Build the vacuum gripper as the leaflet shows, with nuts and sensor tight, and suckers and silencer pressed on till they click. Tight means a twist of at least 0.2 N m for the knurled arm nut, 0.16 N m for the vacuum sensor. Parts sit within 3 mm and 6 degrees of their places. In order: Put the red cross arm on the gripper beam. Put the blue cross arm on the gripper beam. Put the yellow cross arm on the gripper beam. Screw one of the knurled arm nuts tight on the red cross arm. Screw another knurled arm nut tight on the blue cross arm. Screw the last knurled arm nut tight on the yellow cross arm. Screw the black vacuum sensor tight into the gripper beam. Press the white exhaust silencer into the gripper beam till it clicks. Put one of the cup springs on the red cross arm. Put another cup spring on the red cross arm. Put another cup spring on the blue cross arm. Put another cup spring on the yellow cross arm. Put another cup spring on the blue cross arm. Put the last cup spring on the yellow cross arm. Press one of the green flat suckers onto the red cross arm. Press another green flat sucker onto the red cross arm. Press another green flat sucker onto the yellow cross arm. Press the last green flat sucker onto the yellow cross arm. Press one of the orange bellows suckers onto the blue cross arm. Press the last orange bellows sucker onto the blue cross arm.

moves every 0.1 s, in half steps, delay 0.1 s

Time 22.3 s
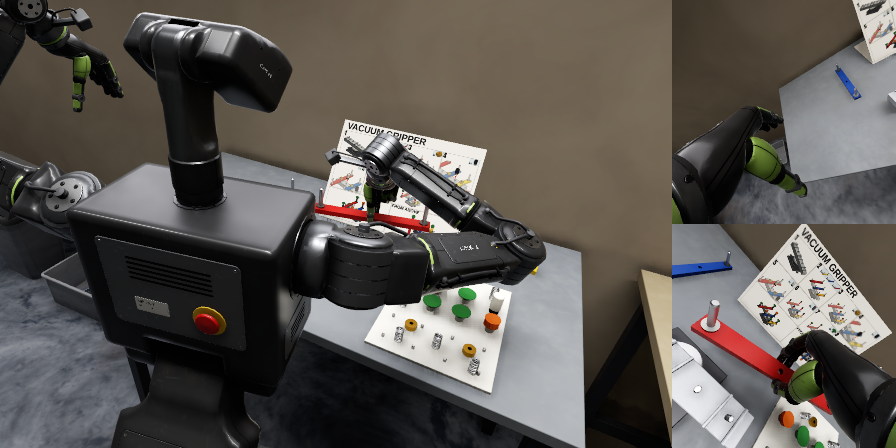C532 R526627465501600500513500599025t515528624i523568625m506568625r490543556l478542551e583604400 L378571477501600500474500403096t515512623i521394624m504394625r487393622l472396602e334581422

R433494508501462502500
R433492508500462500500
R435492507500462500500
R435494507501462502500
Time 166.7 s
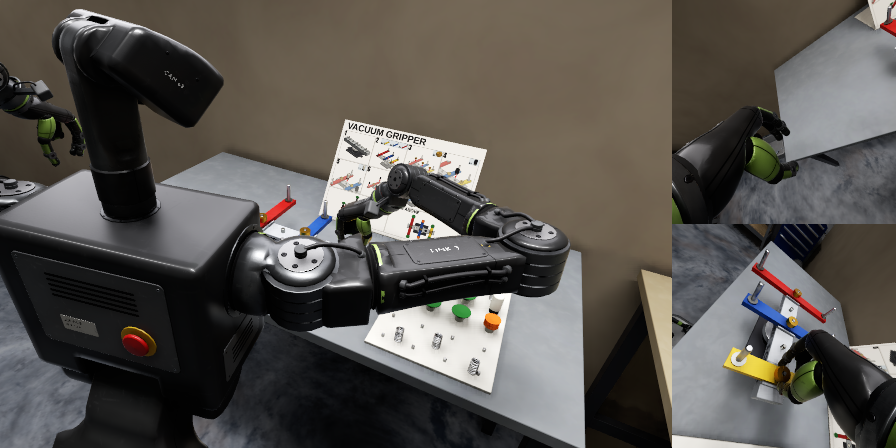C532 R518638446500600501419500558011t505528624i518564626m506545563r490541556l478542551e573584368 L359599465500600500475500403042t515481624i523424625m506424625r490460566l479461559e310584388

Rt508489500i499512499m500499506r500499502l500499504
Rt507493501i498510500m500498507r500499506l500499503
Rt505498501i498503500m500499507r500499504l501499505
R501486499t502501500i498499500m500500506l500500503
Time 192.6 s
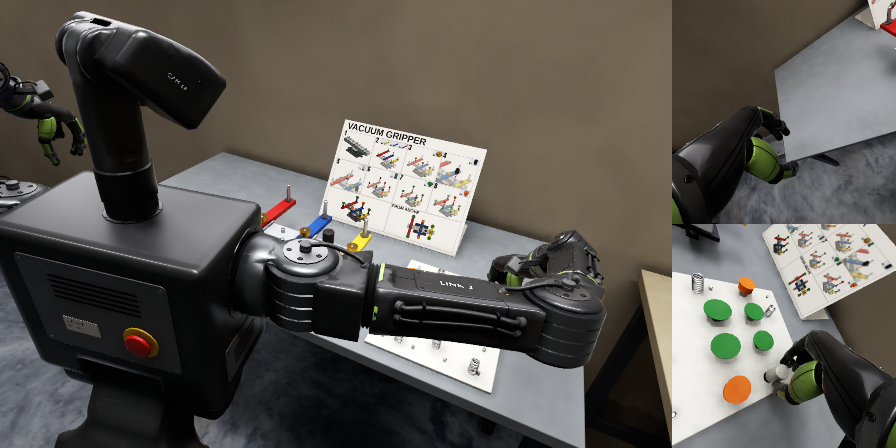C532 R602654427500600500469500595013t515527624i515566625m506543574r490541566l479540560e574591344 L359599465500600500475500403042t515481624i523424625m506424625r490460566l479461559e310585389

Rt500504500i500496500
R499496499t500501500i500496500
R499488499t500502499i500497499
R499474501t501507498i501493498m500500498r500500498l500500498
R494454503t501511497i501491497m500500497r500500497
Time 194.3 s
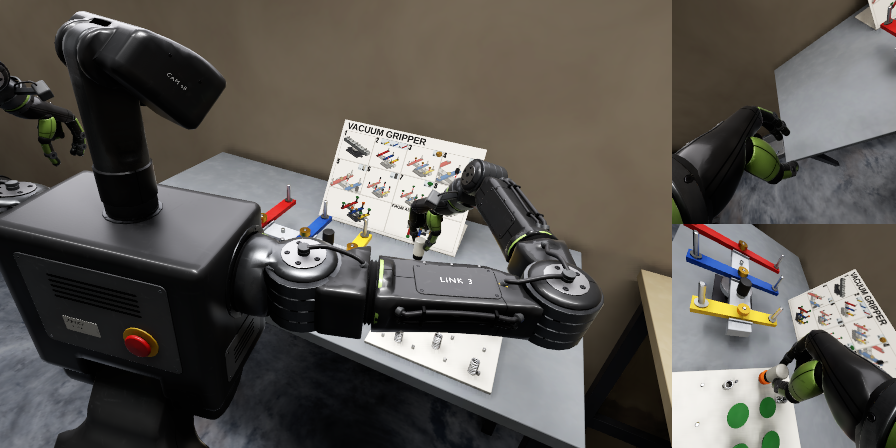C532 R550628444501600500445500584010t515529624i515564625m507544564r490541557l478541552e574587353 L359599465500600500475500403042t515481624i523424625m506424625r490460566l479461559e310585389

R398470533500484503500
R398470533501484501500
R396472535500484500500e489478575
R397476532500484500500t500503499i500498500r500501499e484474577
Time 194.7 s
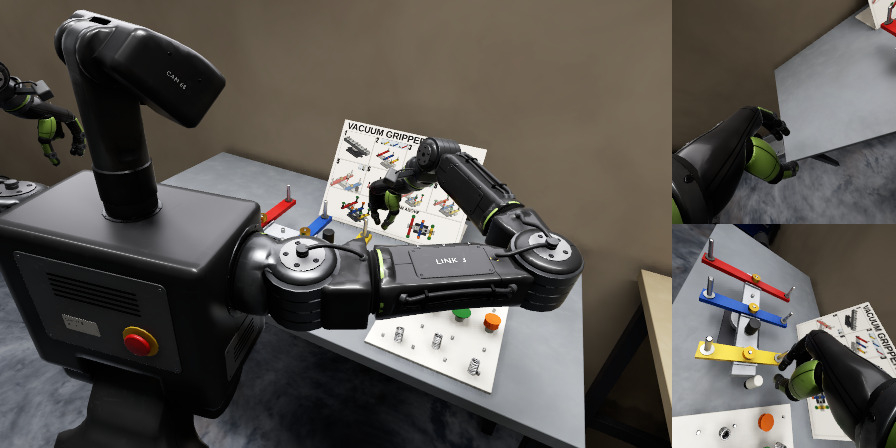C532 R528622451501600500436500577000t516538622i517555622m507545563r490542556l478542551e573583368 L359599465500600500475500403042t515481624i523424625m506424625r490460566l479461559e310585389

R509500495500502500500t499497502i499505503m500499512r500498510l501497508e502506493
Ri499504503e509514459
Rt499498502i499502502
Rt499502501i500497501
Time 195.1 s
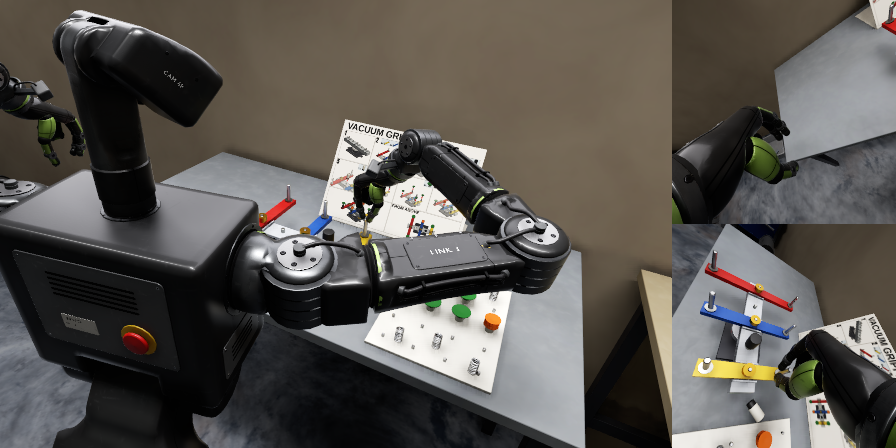C532 R526621452501600500435500576000t515536624i516559625m507543573r490540565l479539558e573583367 L359599466500600500475500403042t515481624i523424625m506424625r490460566l479461559e310585389

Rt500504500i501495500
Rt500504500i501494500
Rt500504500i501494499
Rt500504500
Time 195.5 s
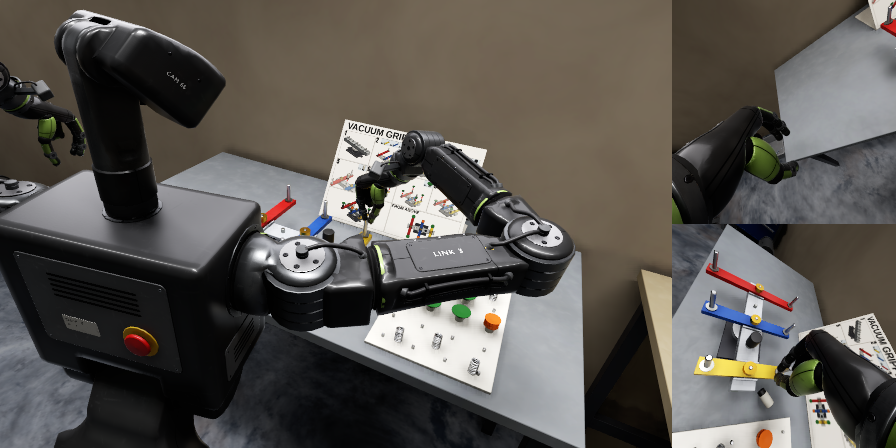C532 R526621452501600500435501576000t515539624i516554626m507544575r490540566l479539559e573583367 L359600466500600500475500403042t515481624i523424625m506424625r490460566l479461559e310585389

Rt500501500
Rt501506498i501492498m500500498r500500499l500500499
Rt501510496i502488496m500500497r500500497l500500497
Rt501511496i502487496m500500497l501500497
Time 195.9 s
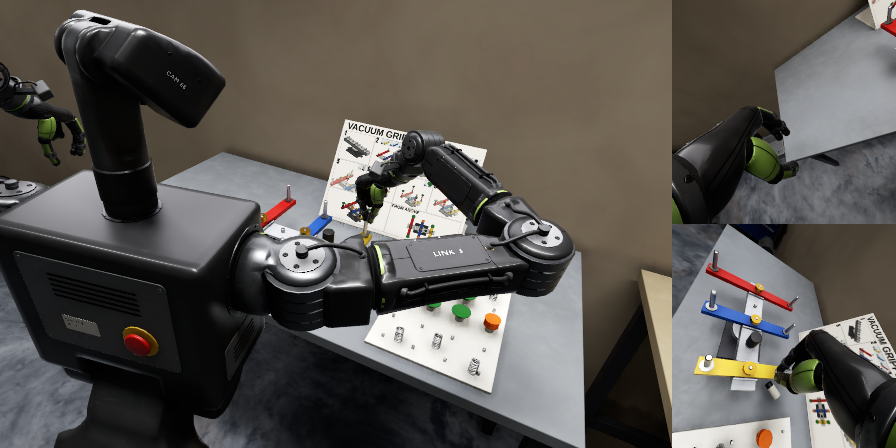C532 R526621452501600500435500576000t515541624i517552626m507544574r490540566l479539559e573584367 L359599465500600500475500403042t515481624i523424625m506424625r490460566l479461559e310585389

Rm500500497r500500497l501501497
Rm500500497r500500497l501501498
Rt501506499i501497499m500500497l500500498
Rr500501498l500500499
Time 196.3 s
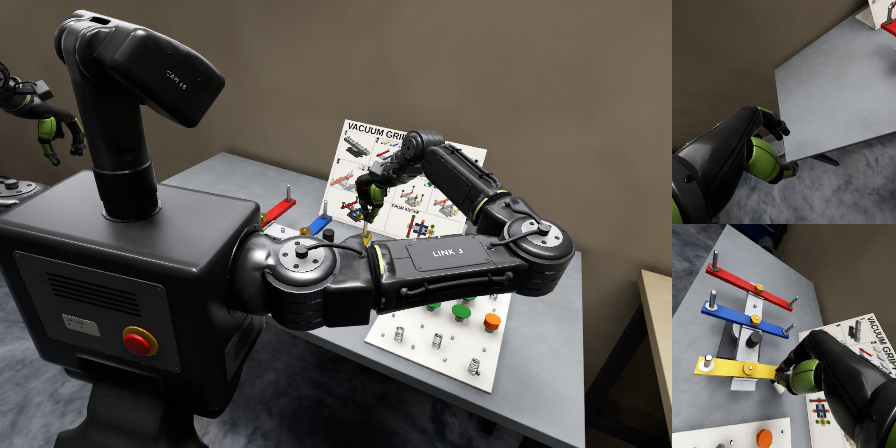C532 R526621452501600500435500576000t515540624i517549625m507544570r490540562l479540555e573584367 L359599466500600500475500403042t515481624i523424625m506424625r490460566l479461559e310585389

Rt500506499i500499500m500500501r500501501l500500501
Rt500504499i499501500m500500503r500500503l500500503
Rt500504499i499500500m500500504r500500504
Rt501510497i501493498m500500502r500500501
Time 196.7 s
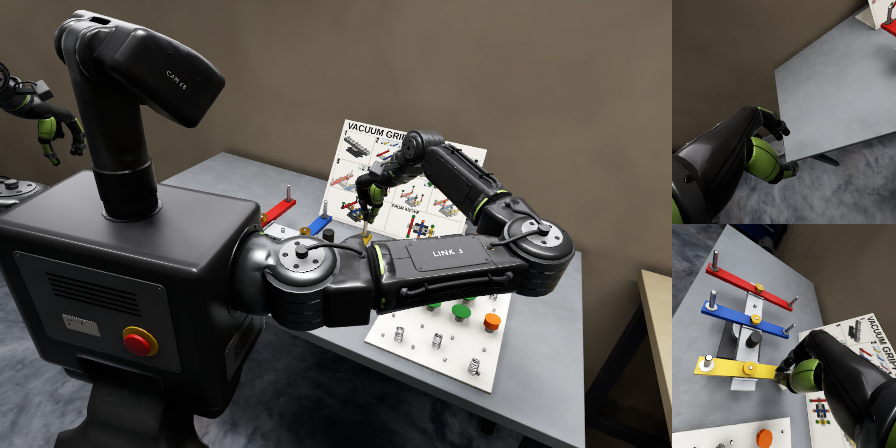C532 R526621452501600500435500576000t514540625i517551625m507544571r490540563l479540557e573584367 L359599465500600500475500403042t515481624i523424625m506424625r490460566l479461559e310585389

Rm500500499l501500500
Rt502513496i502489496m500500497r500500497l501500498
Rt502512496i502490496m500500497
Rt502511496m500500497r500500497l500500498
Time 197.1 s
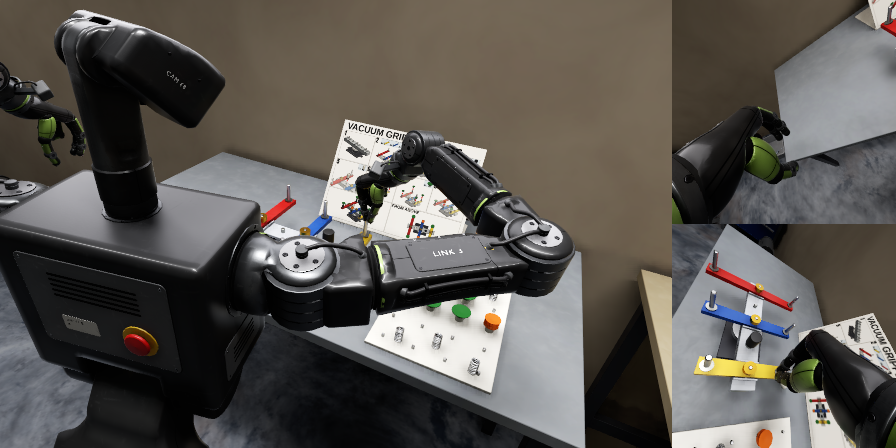C532 R526621452501600500435500576000t514541625i517551626m507544570r490541562l479540556e573584367 L359599465500600500475500403042t515481624i523424625m506424625r490460566l479461559e310585389

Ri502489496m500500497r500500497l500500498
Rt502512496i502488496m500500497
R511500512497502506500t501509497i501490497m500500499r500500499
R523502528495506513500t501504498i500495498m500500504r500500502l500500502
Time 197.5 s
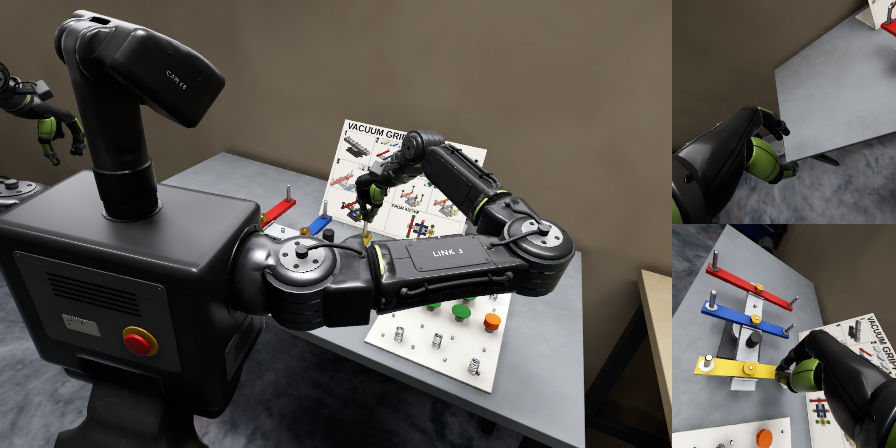C532 R526621452500600500435500576000t515542624i518551626m507544566r490540559l479540554e573584368 L359599465500600500475500403042t515481624i523424625m506424625r490460566l479461559e310585389

R536504546491512519500t501490500i498512501m500500506r500500506l500500503
R545504556486516526500t501493500i498513502m499500506
R551506562486518529500t501491500i498514501m499500504r500500504l500500502
R551506562486518529500i499509499r500500502l500500502
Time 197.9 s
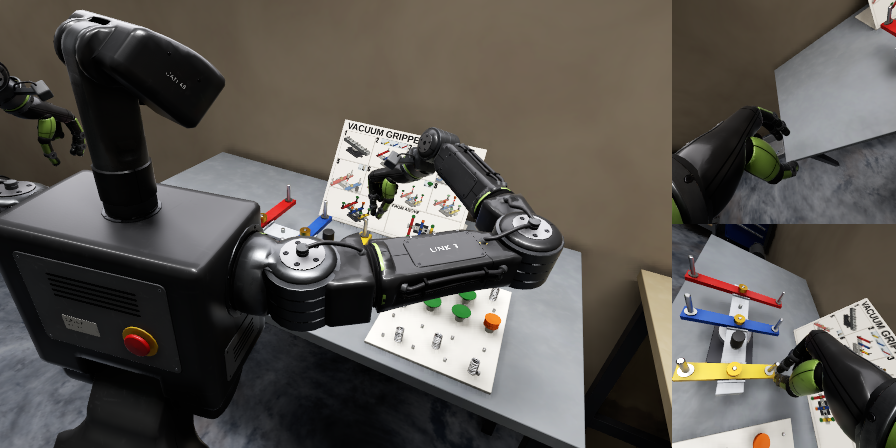C532 R534622462483598492443497582001t515534625i516557627m506544572r490540565l478540557e571586376 L359599465500600500475500403042t515481624i523424625m506424625r490460566l479461559e310585389

R545512559486518529500t500492500i499509498
R539520551485518528500t500496500i500506499l500500502
R533534543486516526500t500492500i500509500
R524548535489516526500t500492500i500507500l501500501
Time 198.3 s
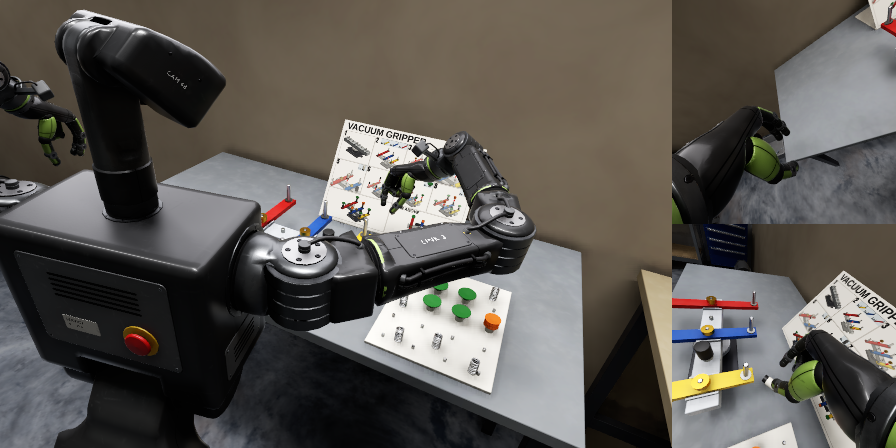C532 R542625474461591485455496589013t515527625i515567626m506544574r490540566l478539559e567590389 L359599466500600500475500403042t515481624i523424625m506424625r490460566l479461559e310585389

R514562525487516525500e480534532
R505570514488516522500e485534522
R498574504489514521500e488540514
R496576501491512519500e487546515
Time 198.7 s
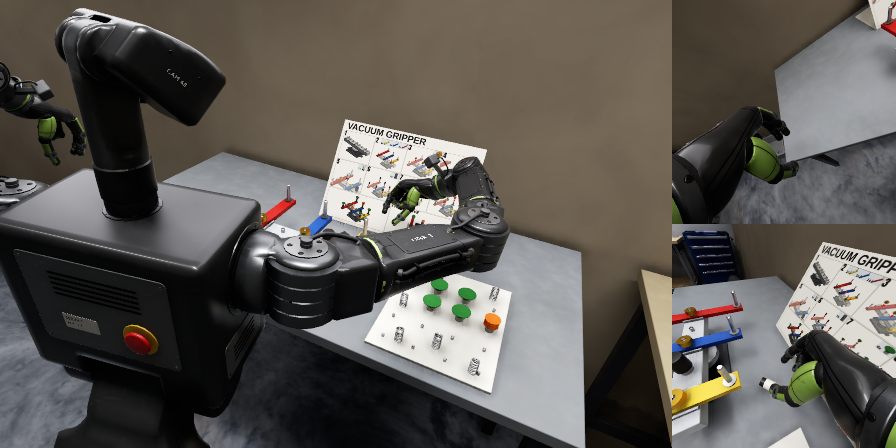C532 R544639479443580482466497594024t515520625i515573626m506544574r490540566l479540560e563598394 L359600466500600500475500403042t515481624i523424625m506424625r490460566l479461559e310585388

R494566503492512518500
R493556501492510515500
R496534498497506508500
R499512499
